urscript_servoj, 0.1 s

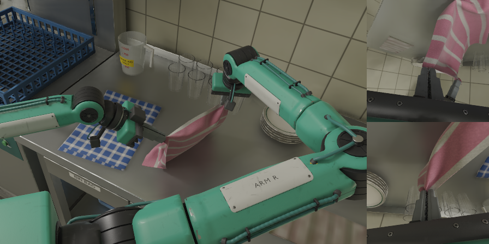R joints 9 106 -14 100 94 -63 28, 520 -642 194, 36 -12 -93, 32 95 1, 2. L joints 80 -14 -82 81 86 -43 -9, 417 -408 195, -14 -81 -56, 98 -18 1, 3. Torso joints 617. Camera -153 -229 831, 66 -28 -69, -31 -95 9
servoj([0.1524, 1.8447, -0.2391, 1.7533, 1.6447, -1.0941, 0.4954]) # right
rq_move(250) # right
servoj([1.3974, -0.2508, -1.4340, 1.4132, 1.4994, -0.7514, -0.1649]) # left
rq_move(249) # left
set_torso([0.617])

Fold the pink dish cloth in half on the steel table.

servoj([0.2590, 1.8715, -0.4369, 1.7753, 1.6688, -1.0254, 0.4612]) # right
rq_move(246) # right
servoj([1.3646, -0.2753, -1.4944, 1.4303, 1.4227, -0.6887, -0.1004]) # left
rq_move(245) # left
